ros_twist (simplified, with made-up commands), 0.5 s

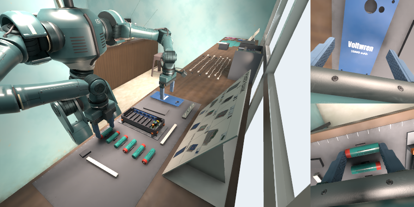R 339 -176 27, 0 0 -100, 0 100 0, 64. L 424 216 43, 0 0 -100, -4 -100 0, 100. Base. Camera 754 -465 462, -43 72 -54, 85 52 2

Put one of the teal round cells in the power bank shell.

right_twist: {linear: {x: 0.007, y: 0.012, z: 0.087}, angular: {x: 0.00, y: 0.00, z: 0.00}}
right_gripper: {position: 0.059}
left_twist: {linear: {x: 0.000, y: 0.000, z: 0.000}, angular: {x: 0.00, y: 0.00, z: 0.00}}
left_gripper: {position: 0.100}
cmd_vel: {linear: {x: 0.000, y: 0.000}, angular: {z: 0.000}}
